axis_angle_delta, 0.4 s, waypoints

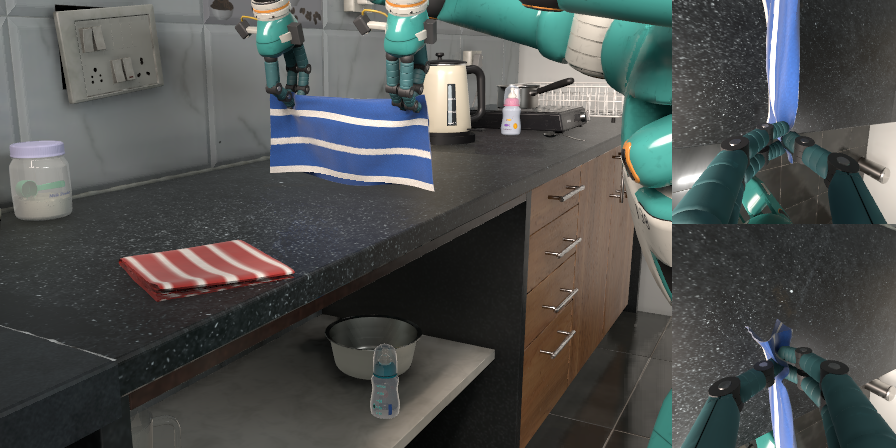R 481 -538 1010, -23 -35 -91, -66 -63 41, 0, tips 0 -7 145, 12 2 146, -12 3 146. L 324 -375 1009, -18 -40 -90, -66 -63 41, 0, tips 0 8 145, 12 -2 148, -12 -5 145. Camera 682 698 1078, -21 -95 -22, -98 22 -1

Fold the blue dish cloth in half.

right position: 3.5 3.5 -3.6; rotation: -0.26 0.89 0.37 0.1; thumb: 0.0 3.0 -2.0; index: 0.0 -2.3 -1.5; middle: 0.0 -2.4 -1.5
left position: 3.6 3.4 -3.5; rotation: 0.49 -0.73 0.48 0.1; thumb: 0.0 -1.4 -0.7; index: 0.0 1.4 -0.7; middle: 0.0 0.9 -0.4
